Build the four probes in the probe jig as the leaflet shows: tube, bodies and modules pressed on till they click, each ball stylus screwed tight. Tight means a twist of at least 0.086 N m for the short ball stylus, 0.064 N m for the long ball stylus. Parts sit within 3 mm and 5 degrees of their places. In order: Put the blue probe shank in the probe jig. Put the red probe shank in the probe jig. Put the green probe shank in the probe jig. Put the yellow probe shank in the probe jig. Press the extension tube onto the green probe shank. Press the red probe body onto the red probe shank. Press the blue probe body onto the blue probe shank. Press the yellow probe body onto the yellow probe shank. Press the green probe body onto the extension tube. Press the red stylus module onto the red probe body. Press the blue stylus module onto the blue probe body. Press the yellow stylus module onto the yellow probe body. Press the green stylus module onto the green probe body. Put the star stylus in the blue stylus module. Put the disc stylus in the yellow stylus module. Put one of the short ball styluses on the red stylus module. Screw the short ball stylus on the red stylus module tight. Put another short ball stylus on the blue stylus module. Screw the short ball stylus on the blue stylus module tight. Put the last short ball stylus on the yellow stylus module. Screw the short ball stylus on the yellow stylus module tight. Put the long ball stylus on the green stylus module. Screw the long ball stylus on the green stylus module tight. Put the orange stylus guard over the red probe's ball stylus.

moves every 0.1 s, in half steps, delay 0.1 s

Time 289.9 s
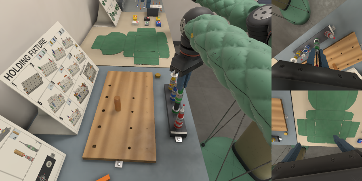C542 R515559496501600500478500597110e609556562 L543590359500600500421500439013e568533235

hold
L502500499500498500510
L502500499500498500508
hold
hold
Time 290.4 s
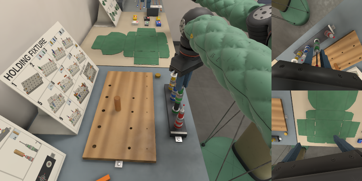C542 R515559496501600500478500597110e609556562 L543591359500600500420500440021e567534235

L503494497501490502500
L503488497501448502500
L504484499500406500500e502472508
L504482499500386500500e503462511
L502482499500386500500e505462509
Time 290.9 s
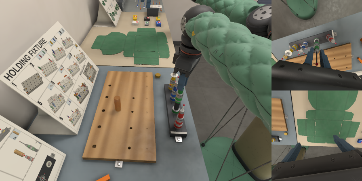C542 R515559496501600500478500597110e609556562 L543589359500600500455500411021e568530235

L502488499500384500500e504466507
L502494499500382500500e503468510
L503496497500382500500
L503498497500384500500e505468509
L504498499500386500500
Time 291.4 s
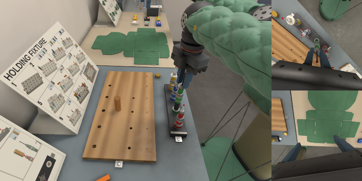C542 R515559496501600500478500597110e609556562 L543587359500600500556500417021e571520236

L502496499500384500500e506462513
L502496499500384500500
L502496499500384500500e507462515
L503498497500384500500
L503498497501384502500e508458520
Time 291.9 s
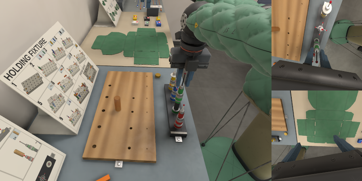C542 R515559496501600500478500597110e609556562 L543587359500600500600500509021e574509238

L504498499500384500500
L502496499500382500500e509454524
L502498499500384500500
L502496499501384502500e512454526
L503496497500384500500e513452528
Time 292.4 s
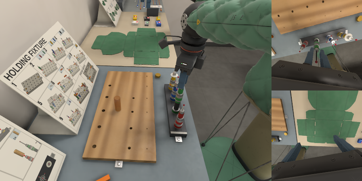C542 R515559496501600500478500597110e609556561 L543587359500600500540500591021e578497243

L503496497500382500500
L502498499500384500500e512450534
L502498499501382502500
L502496499501384502500e519444542
L504496499502396499500
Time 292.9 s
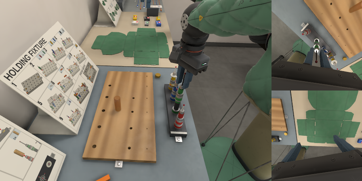C542 R515559496501600500478500597110e609556561 L543587359500600500438500579021e584482250

L503496497500438500500
L503498497500478500500
hold
hold
L502496499501500502487
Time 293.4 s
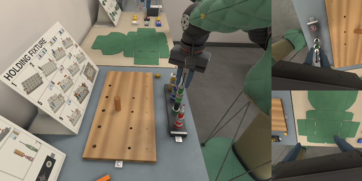C542 R515559496501600500478500597110e608557561 L543587359500600500413500550021e588475254

hold
L504498499500500500500
hold
hold
L501502498
